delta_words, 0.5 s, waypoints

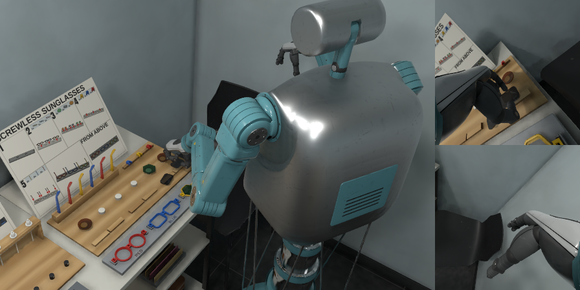R 313 956 1547, 0 100 0, -45 0 89, 96, tips 15 -12 123, 21 106 124, 4 106 125. L -63 1228 1320, 0 100 0, 86 0 -52, 17, tips 17 -24 107, 17 -68 108, 6 -44 69. Base. Camera 1264, 4 65 76, 100 -7 0

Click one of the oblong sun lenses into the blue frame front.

R right 0 L left 5 near 24 close 15t500497499i501505498m500500496 B500500500
